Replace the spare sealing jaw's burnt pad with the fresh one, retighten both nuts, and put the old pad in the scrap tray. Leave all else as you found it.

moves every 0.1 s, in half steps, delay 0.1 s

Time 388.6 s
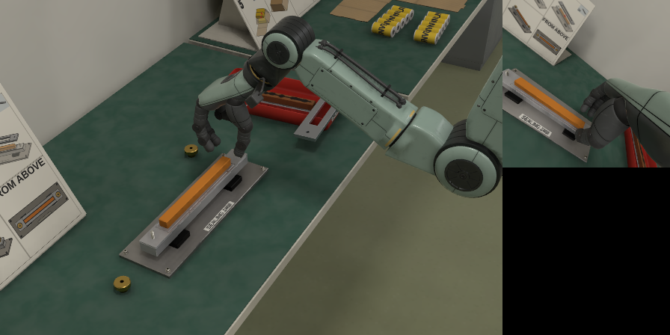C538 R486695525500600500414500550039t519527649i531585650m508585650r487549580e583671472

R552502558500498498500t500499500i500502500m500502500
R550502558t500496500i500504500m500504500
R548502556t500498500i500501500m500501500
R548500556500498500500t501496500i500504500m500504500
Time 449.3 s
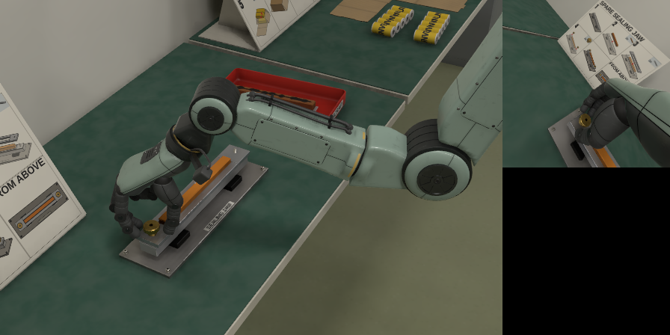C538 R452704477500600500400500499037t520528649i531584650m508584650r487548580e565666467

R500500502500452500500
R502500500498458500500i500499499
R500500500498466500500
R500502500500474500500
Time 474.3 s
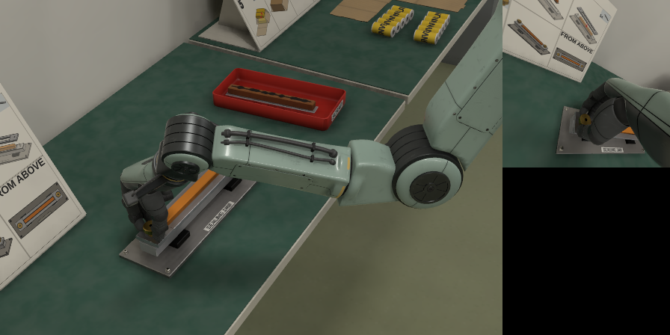C538 R452705477500600500446500584020t519536649i530575650m508575650r487552567e557662458

R498502498500532498500
R498502498500532500500
R500500498500530500500
R498500498500530498500t504510497m499493497
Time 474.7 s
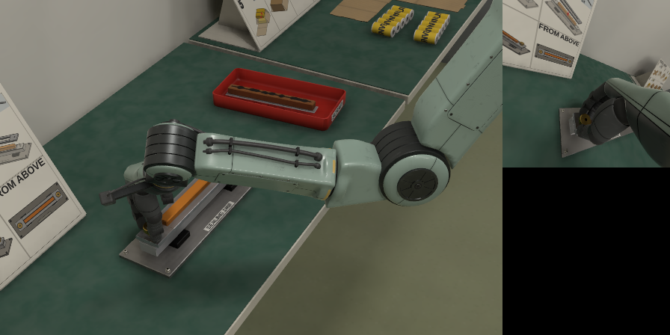C538 R452705477499600500468500595020t519536649i530575650m508575650r487552567e552659456

R498500498500530498500
R498500498500530500500
R498500498500526500500
R498500498500522498500
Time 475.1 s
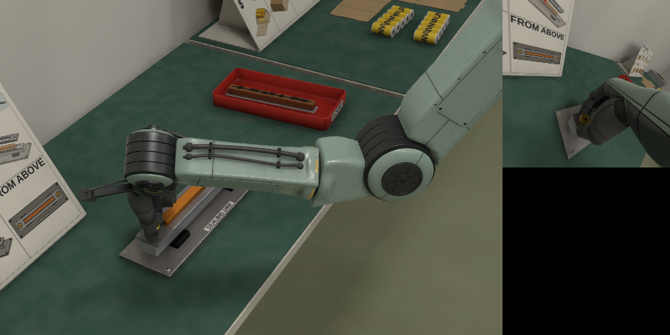C538 R452705477500600500489500599020t520536648i530576650m507574650r487552567e546655454

R498500500500518498500
R498500500500514500500
R498500498498508500500
hold
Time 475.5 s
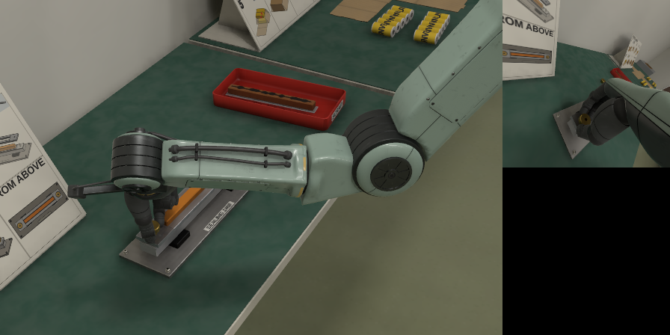C538 R452705477500600500500500600020t520536648i530576650m507574650r487552567e542653454

hold
Rt501506499i500497499m500496499
Rt500501500i500499500m500499500
R498498500t500499500i500501500m500501500
hold
Rt500499500i500501500m500501500
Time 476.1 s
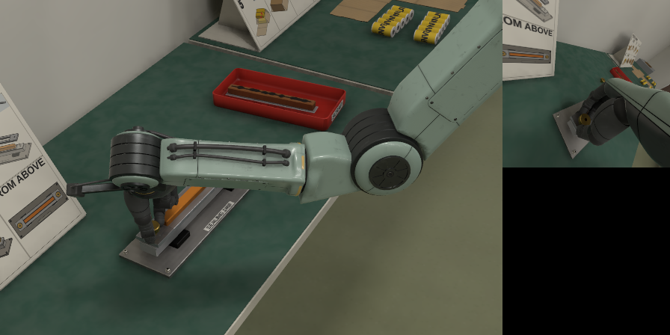C538 R452705477500600500500500600023t520535649i531577650m507576650r487552567e542653454

Ri500501500
Rt500497500i500504500m500504500
hold
Rm500504499
hold
Rt501499500i500501500m500505500r500500501
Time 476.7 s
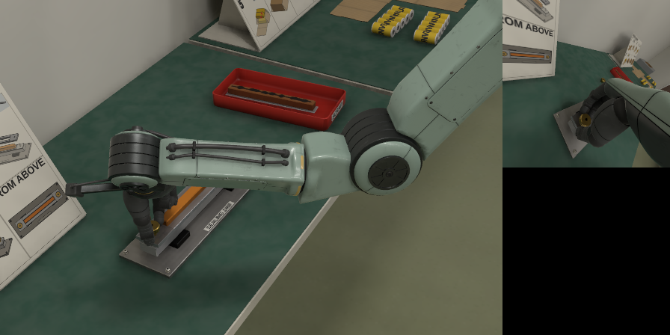C538 R451705477500600499500501600029t520532648i531581650m507579649r487552567e542652454

R502498500t500498500i500502500m501507501r500498505
R502496500502498500500m501508501r500499506
R502496502502492500500t499498500m501508501r500499506
R502498504500482500500m501508502r500499506
R502500502500474500500t500499500r500498505
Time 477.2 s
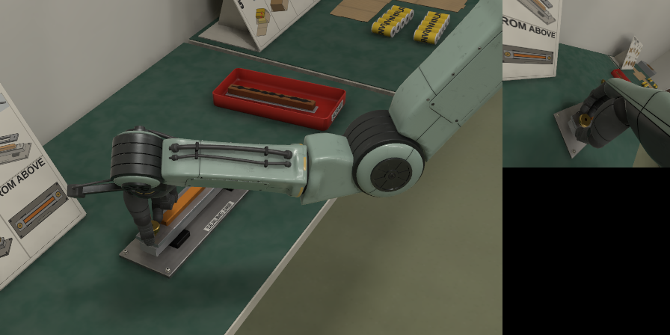C538 R452704477500600500493500600035t520530648i531583650m508584649r487550575e544654454

R502502502500466500500t500499500i500501500m500505502r500498505
R502502502500456500500t500499500
R502502502500450500500t500498500
R502504502498448500500t500499500m500500501
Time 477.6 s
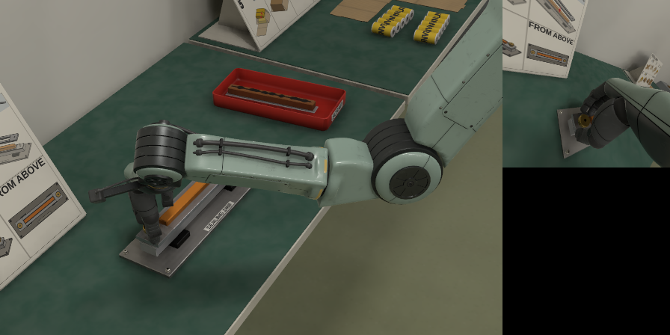C538 R452704477501600500462500593039t519529648i531584650m508589651r487548580e552660456

R500502500498448500500m500496499
R502500500500448502500
R500498500500448502500
R502500500500448502500
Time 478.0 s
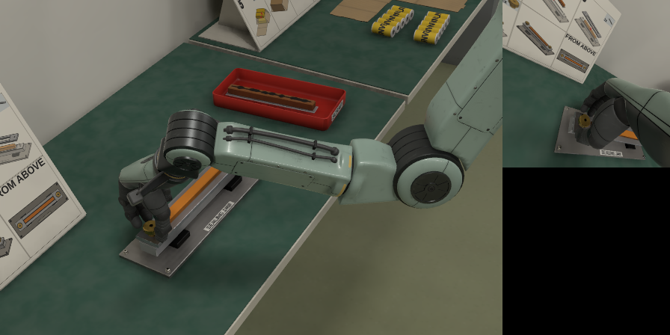C538 R452704477501600500429500570038t519528648i531584650m508585650r487548580e561664459

R502500500500450502500
R502500502498450500500
R500502502498448500500
R498502500500448502500
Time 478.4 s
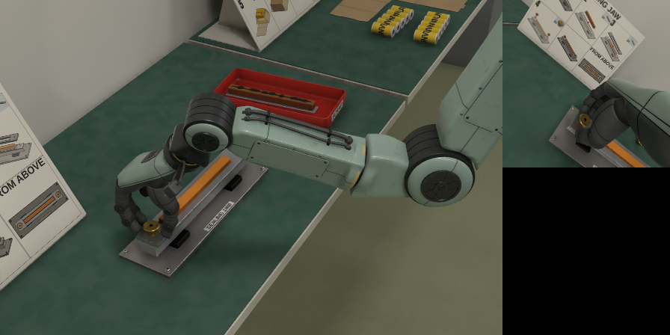C538 R452704477501600500407500537038t519528648i531584650m508585650r487548580e565666463

R500500500500450502500m500499500
R502500500498450500500
R500500500498448500500
R500502502498448500500
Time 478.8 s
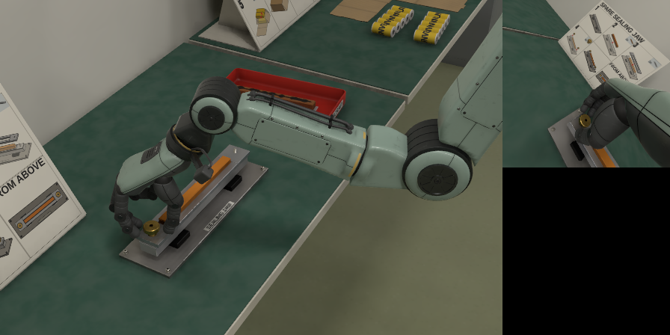C538 R452704477500600501400500498037t519528648i531584650m508584650r487548580e565666467

R500502502498452500500i500499500
R502502502500460500500t500504499i500497499m500498499r500500499
R502500502500468500500t500499500i500499500m500501500r499500500
R502500498498474498500t500500501m500499500r499500500
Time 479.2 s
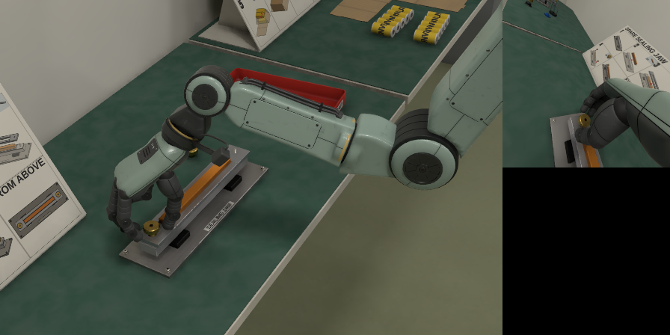C538 R453705477499600501406500467034t520530648i531582650m508583649r487548579e561664471

R500500500498484498500t500499501m500500501r500500501
R498498500500494500500
R500500500
hold
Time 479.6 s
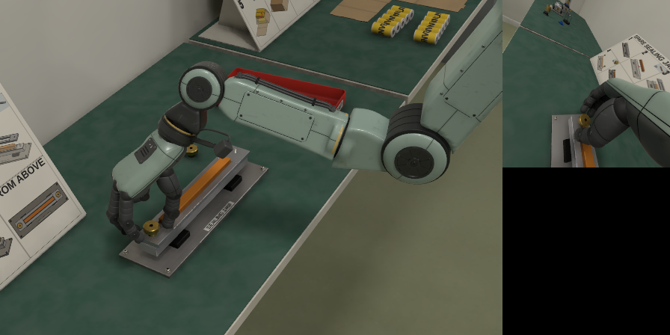C538 R452704477500600500409500459036t519529649i531583650m508583650r486548580e559663472

hold
Rt500501500i500499500m500499500
hold
Rt500504500i500496500m500497500
Rt500507500i500494500m500494500
Ri500494500
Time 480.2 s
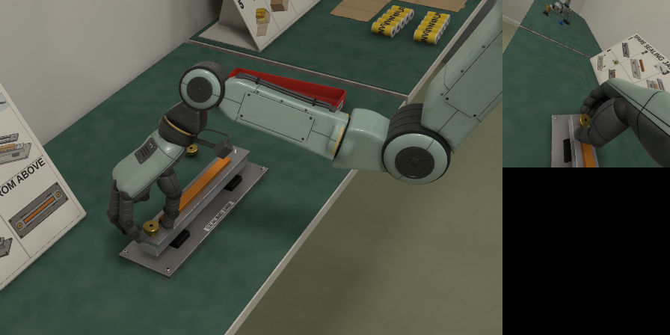C538 R452705477500600500408500460031t519531649i531581650m508581650r487548580e559663472

Rt500505500i500494500m500494500
Rt500502500i500494500m500494500
Rt500503499i500498499m500499499r500500499
Rt500507497i499497498m500498498r500500498
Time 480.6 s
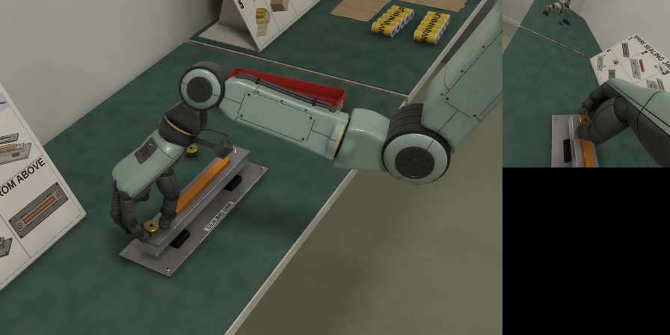C538 R452704477500600500408500460021t520535649i531575651m508575651r487548580e559663472

R502502502t501512496i499496498m500496497r500500496
Rt501512497
R500498500500504500500i499494499r500500496
R500498500500510500500r500500497
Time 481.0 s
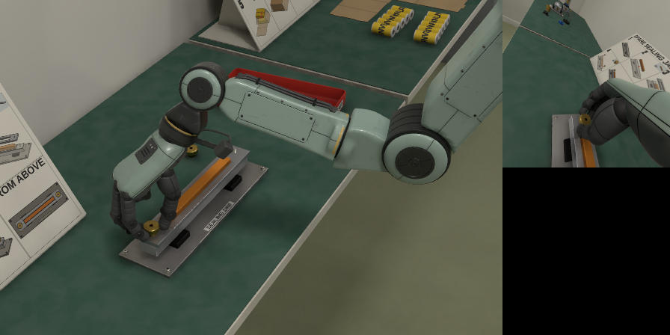C538 R453705477500600500408500461020t520537648i531575650m509576649r487548576e560663472

R500500500500514500500r500500497
R500500500500518500500r500501497
R500500500500522500500
R500500500500526500500i499495498r500501497
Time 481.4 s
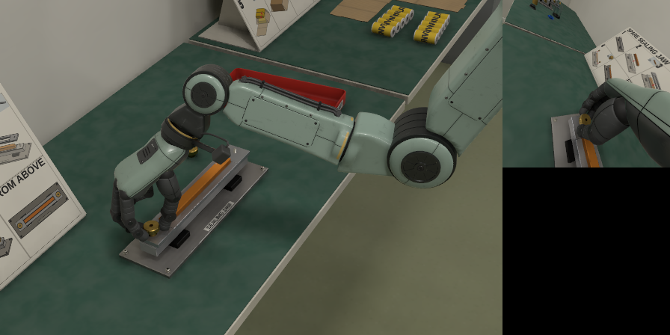C538 R453705477500600500404500474020t519537648i531575650m509576649r487549572e562664470

R500500500500530500500
R498500500500532500500r500501497
R498500500500532500500
R500500500502530500500
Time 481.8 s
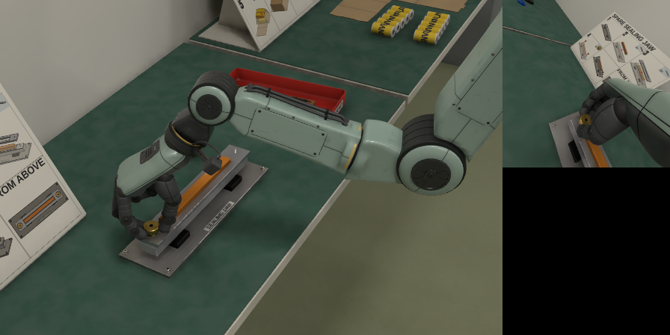C538 R452705477500600499400500497020t519537648i531574650m509576649r486550569e565665467

R500500500502530500500r500502499
R500500500500532500500
R500500500500532500500
R500500500502530500500
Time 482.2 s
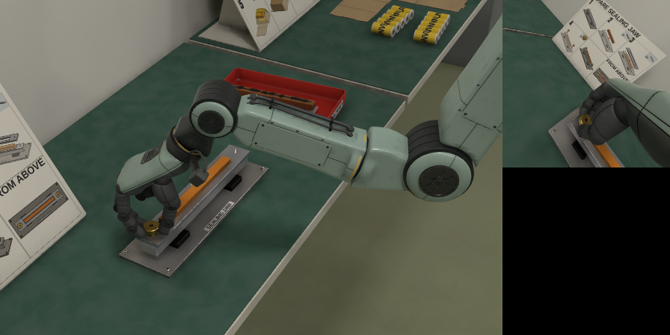C538 R452705477500600499402500521020t519537648i531575650m509576649r486552568e566666465

R500500500502530500500
R500500502500532500500
R500500500500532500500
R500500500500530500500t503511498m499495499
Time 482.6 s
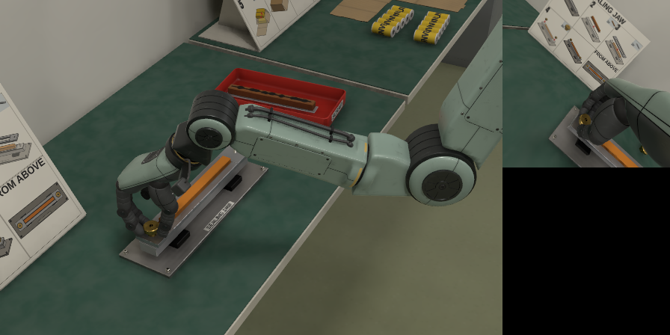C538 R452705477500600500410500544020t519537648i531575650m509576649r486552568e565666462

R500502500500530500500
R500502500502532498500
R500502500502532498500
R500502500500530500500
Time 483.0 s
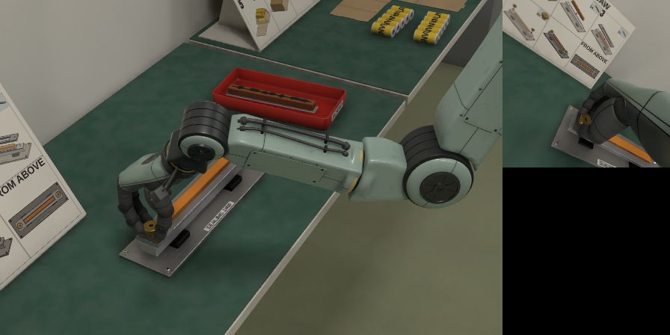C538 R452705477500600500424500565019t520537649i531575650m508575650r486552568e563665460

R500500500500530500500
R500500500500530498500
R500500500500532498500
R500500500500532500500
